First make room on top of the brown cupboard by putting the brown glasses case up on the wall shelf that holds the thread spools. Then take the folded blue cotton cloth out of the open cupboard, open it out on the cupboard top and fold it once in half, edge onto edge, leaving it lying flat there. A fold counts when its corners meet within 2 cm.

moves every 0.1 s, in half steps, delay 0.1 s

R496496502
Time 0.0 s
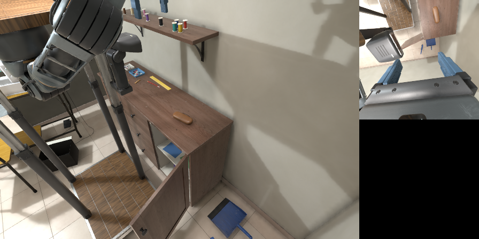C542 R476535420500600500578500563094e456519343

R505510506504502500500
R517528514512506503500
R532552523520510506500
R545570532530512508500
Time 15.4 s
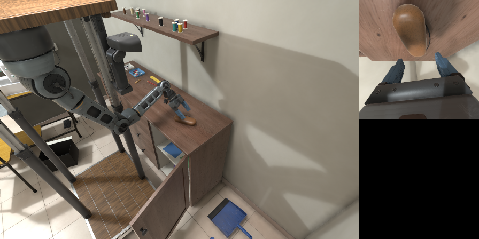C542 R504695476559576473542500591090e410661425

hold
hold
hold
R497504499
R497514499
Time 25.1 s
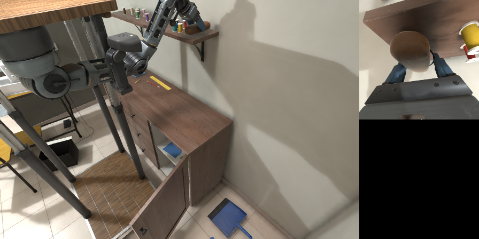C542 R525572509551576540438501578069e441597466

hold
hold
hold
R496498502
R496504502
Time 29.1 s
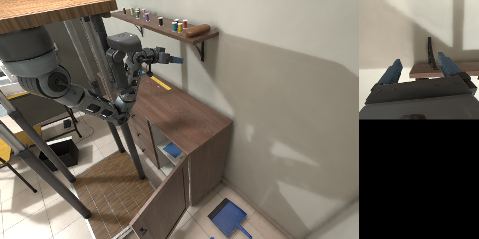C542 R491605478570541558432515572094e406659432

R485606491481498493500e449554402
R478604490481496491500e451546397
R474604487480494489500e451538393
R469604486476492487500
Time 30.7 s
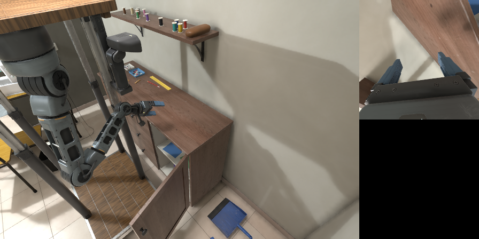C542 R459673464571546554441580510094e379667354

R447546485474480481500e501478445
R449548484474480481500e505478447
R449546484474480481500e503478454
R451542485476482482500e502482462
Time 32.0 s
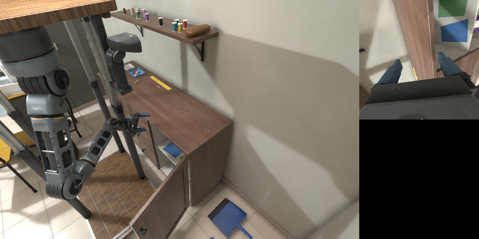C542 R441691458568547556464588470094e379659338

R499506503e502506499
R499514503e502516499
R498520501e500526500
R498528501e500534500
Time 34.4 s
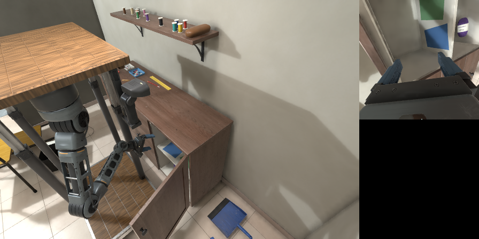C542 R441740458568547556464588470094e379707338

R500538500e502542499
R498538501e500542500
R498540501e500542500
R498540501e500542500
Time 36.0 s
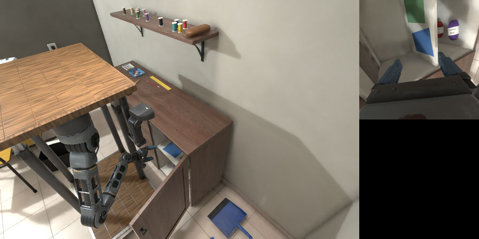C542 R441768458568547556464588470094e380737338

hold
R515504518
R533510538500498500500
R551516558
R562520568500496500500e529532573
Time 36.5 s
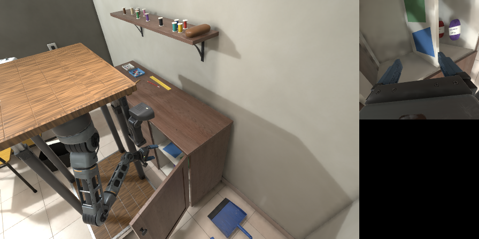C542 R445770463568547557464588470094e382741345

R569522574500496500500e530532581
R567522575500496500500e520530588
R567524575e501528598
R569524574500498500500e499524604
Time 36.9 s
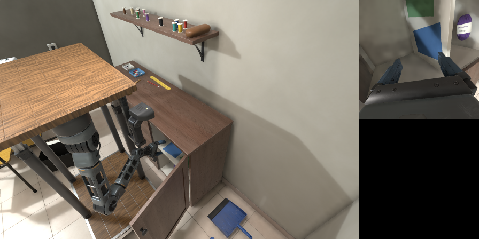C542 R459775478566547558465588469094e386747364

R571524573500498500500
R568524572500496500500
R561526567
R553528559
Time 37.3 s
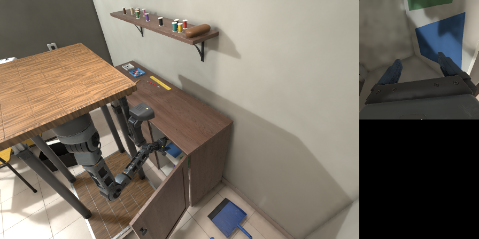C542 R474780494565547560465588469094e387750386

R539528542
R524526524
R511516510
hold
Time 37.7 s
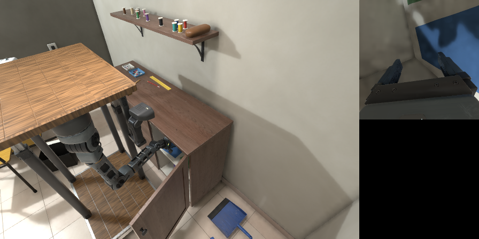C542 R481786502565547560465588469094e388750396

hold
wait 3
R502498499
hold
hold
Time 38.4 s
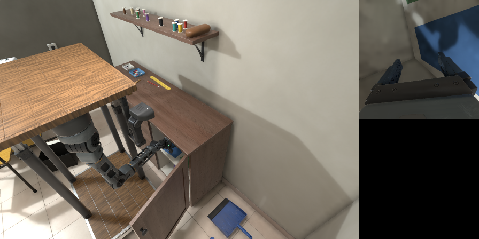C542 R482787502565547560465588469094e388750396

hold
R498500501
R498504501
R498508501
R500510500
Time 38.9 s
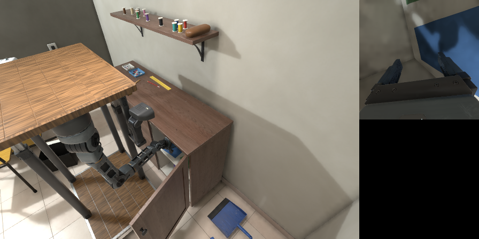C542 R482788502565547560465588469094e388750396

R500510500
R500508500
R497508499
R497510499
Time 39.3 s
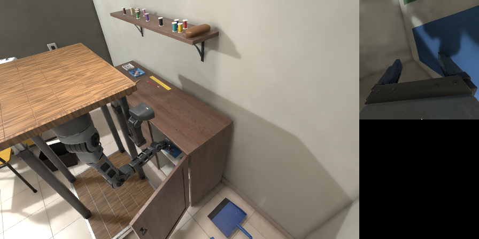C542 R482790502565547560465588469093e388749397

R498496501
hold
hold
R500498500
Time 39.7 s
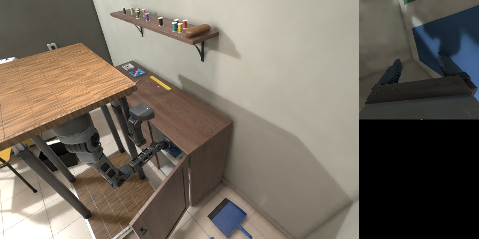C542 R482790502565547560465588469093e388750397

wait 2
R500500500
R497502497
R488502488
R476502476
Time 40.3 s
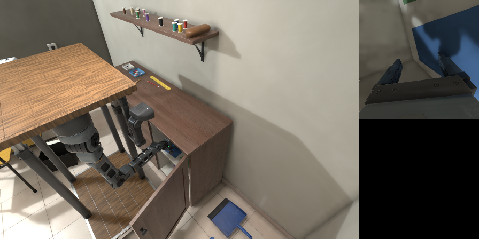C542 R481790501565547560465589469092e388750396

R463502462
R453502451
R449502446
R451502450
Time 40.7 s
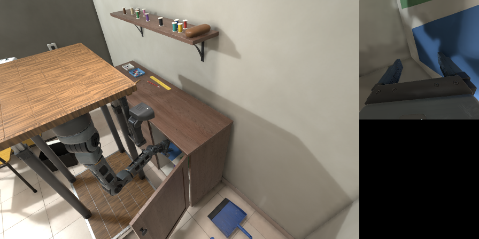C542 R473790492565546560465589469092e386750382

R461502463
R476502476
hold
hold
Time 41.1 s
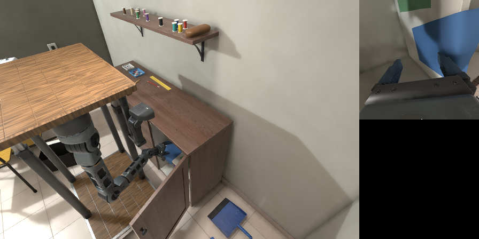C542 R467790487565546560465589469092e385749374

R497502499
hold
hold
hold
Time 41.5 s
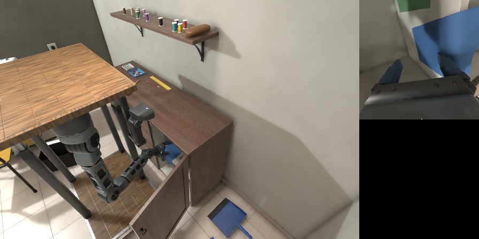C542 R467790487565546560465589469092e385749374

R484486485499500498500
R470474468501500497500e496492449
R454476446506500493500e487484423
R441492434508500490500
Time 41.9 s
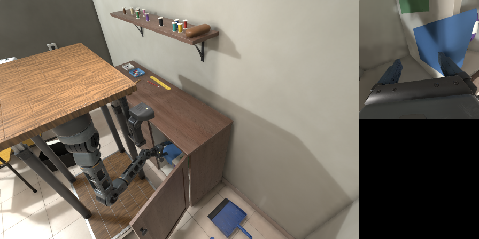C542 R462787481566544560467590470094e383748365

R438514427509500487500
R441532434511500486500
R454546453512500488500e428488482
R470552472509498491500e451496503
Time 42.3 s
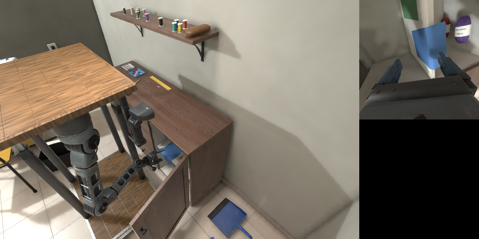C542 R451793467570533563476594477094e370744355

R478556481506498493500e490500502
R485552487506500493500e521502497
R490544493506500493500
R497528499
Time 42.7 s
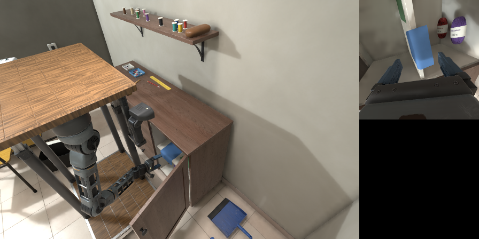C542 R447804464571527565480596481094e372744355

hold
hold
hold
R501498502
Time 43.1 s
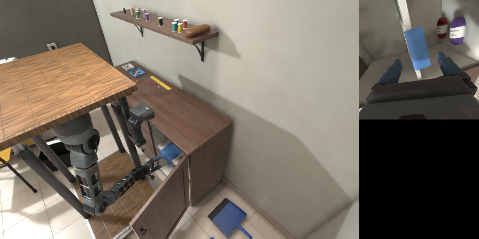C542 R447805464571527565481596482094e373744355

R509502511
R521506521
R534510535
R541512543502500499500
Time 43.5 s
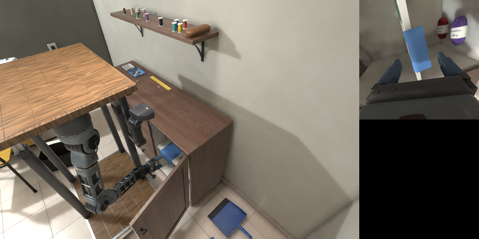C542 R451807468571527565481596482094e375746360

R547508549
R544506548
R535502537
R522498525498500501460
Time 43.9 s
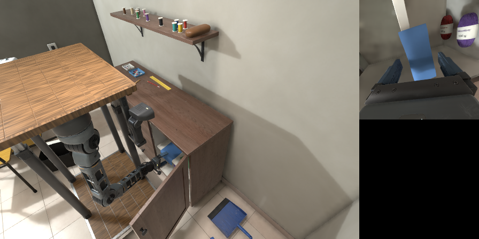C542 R460809478571525565481597483094e380749371

R512496512498500501460
R503496503500500500460
R499496498
R497494497
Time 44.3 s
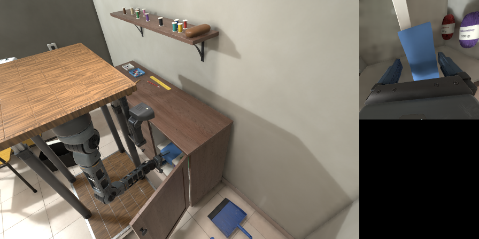C542 R462809479571526565481597482094e380749373

R493490494
R489488490
R485488487500500500460
R483490486500500500461
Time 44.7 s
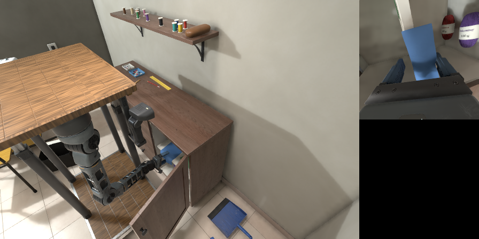C542 R460807477571526565481597482070e378749370

R484490485
R484492485
R485494487
R489494490
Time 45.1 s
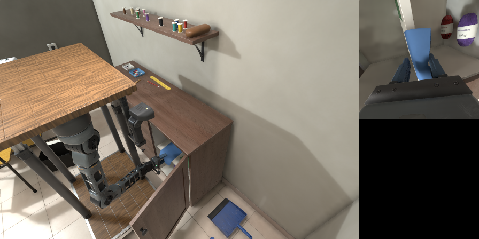C542 R457806474571526565481597482040e377748366

hold
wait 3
R498498501500500500460
hold
hold
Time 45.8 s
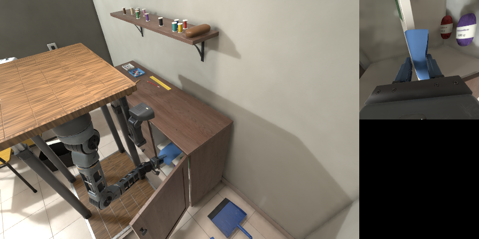C542 R456806473571526565481597482040e376747365

hold
hold
hold
hold
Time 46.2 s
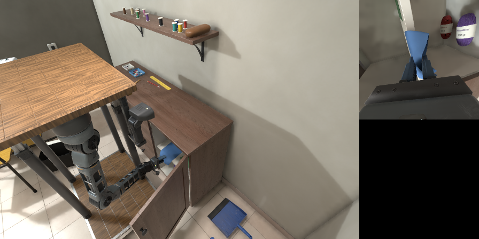C542 R456806473571526565481597482010e376747365

hold
hold
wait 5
R488482488498500501500
R475464474495500504500e465488463
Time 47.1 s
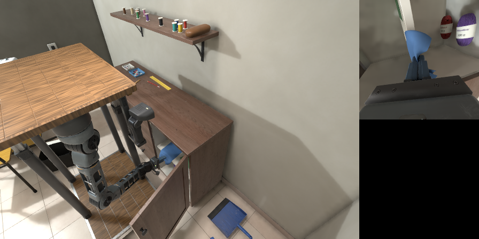C542 R456805473571526565481597482006e375747364

R458450456493500508500e449478442
R446444444492500510500e453470422
R441440434492500510500e471462408
R446436435491502509500e492458405
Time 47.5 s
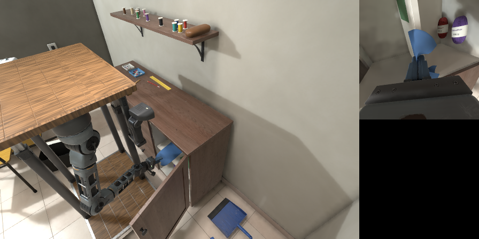C542 R447795463569534563474594477006e366741349

R454428438491502509500
R465422443492504510500
R482420456491506509500
R494422468492506506500
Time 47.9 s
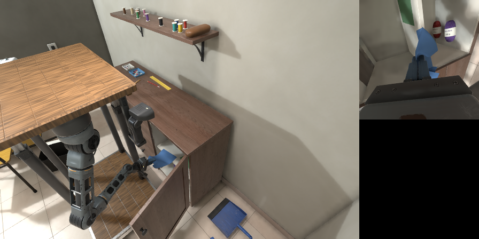C542 R438781450568543560467590472006e368733332

R504434480495504504500e521484473
R508450490499504503500e519492485
R505474498
hold
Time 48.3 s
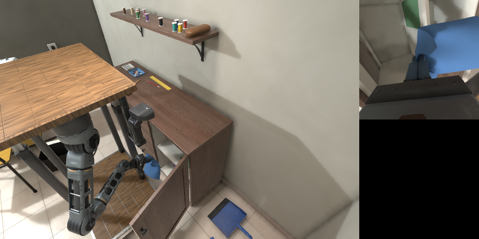C542 R439769446568547556464588470006e371730328

R501496502
hold
hold
hold
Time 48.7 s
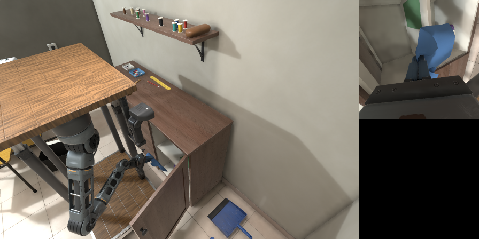C542 R439768446568547556464588471006e371730328

R498494501
R498488501e502490499
R498480501e500480500
R500472500e501470502
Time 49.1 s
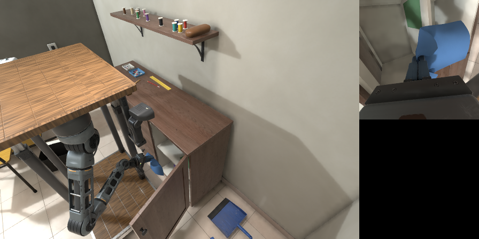C542 R439767446568547556464588471006e371728328

R500464500e501466502
R499456503e500460500
R499450503e500456500
R498444501e502454499
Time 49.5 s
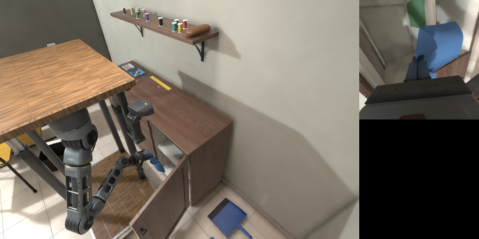C542 R439759447568547556464588471006e371720328

R500446500e501456497
R500452500e500458500
R498456501e500458500
R498456501e500458500
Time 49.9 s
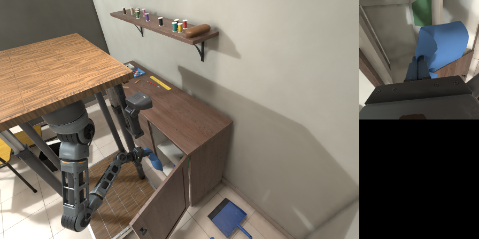C542 R439749446568547556464588471006e371711328

R499458503e500458500
R501456502e501458502
R498456501e500458500
R498456501e500458500
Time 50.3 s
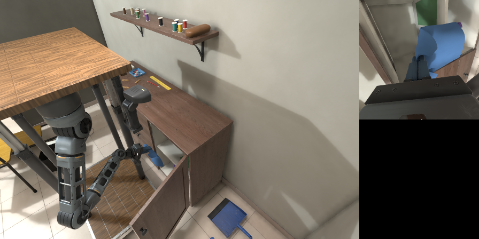C542 R439740446568547556464588471006e371702328

R498454501e500458500
R501454502e500458500
R498458501e500458500
R498458501e498458501
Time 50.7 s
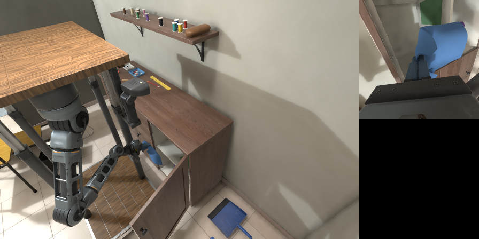C542 R439731446568547556464588471006e371694328

R498458501e498458501
R499454503e500458500
R499456503e500458500
R498454501e500458500
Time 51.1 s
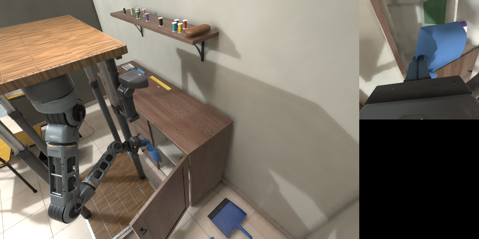C542 R439723447568547556464588471006e371685328

R500456500e500458500
R500458500e500458500
R498456501e500458500
R498454501e500458500
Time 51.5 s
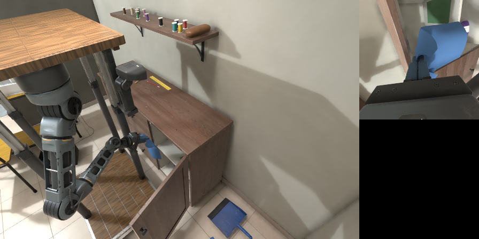C542 R439714446568547556464588471006e371676328

R498456501e500458500
R499458503e501458502
R499456503e501458502
R499454503e500458500
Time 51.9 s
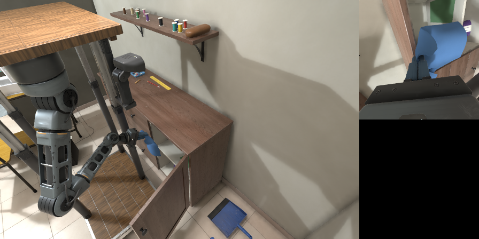C542 R439705446568547556464588471006e371667328

R498456501e500458500
R498456501e500458500
R498456501e500458500
R498460501e498458501
